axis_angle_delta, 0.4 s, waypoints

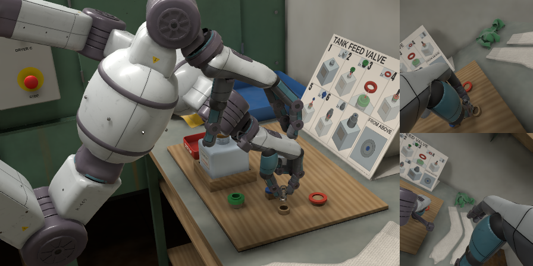R 600 -33 324, 1 0 -100, 100 0 1, 119, tips 21 -13 152, 30 130 154, 6 130 155. L 722 157 74, 4 3 -100, -99 -15 -5, 0, tips 21 -46 152, 24 -74 154, 9 -56 79. Base. Camera 388 -864 732, 13 89 -43, 98 -18 -7

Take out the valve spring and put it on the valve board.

right position: 0.0 0.0 0.0; rotation: 0.18 -0.97 0.17 0.1
left position: 0.1 -0.4 -1.6; rotation: 0.97 0.23 -0.01 2.5; thumb: 0.2 -0.6 -0.1; index: 0.1 0.6 -0.2; middle: 0.0 0.0 0.0
base: 0.0 0.0 0.0
